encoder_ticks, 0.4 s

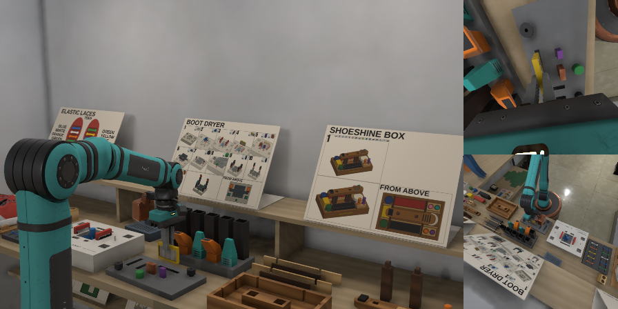R joints 5 -3 111 0 71 -71, 614 -45 877, 0 0 -100, -92 39 0, 9. Camera -790 -626 1461, 95 25 -19, 26 -97 0
2101,2018,3315,2048,2856,1236,9

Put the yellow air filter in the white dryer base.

2043,2035,3232,2048,2923,1288,0
